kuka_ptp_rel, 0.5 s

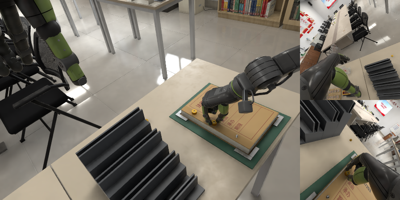R joints 55 83 -68 130 -131 58 -127, 407 -311 48, 0 -1 -100, 100 8 0, 0, tips 7 35 125, 24 56 126, 6 45 70, -10 41 62, -21 40 56. L joints 112 7 -53 68 61 -115 50, 515 29 450, 0 0 -100, -100 0 0, 96, tips 15 12 123, 21 -106 124, 4 -106 125, -13 -107 122, -28 -104 102. Torso joints 336. Camera 270 132 567, 49 -57 -66, -83 -53 -16

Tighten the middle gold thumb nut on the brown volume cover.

R: GRIP(0.0)
R: SET_thumb({thumb_x 1.8, thumb_y 2.6, thumb_z -2.0})
R: SET_index({index_x -2.3, index_y -1.2, index_z -1.7})
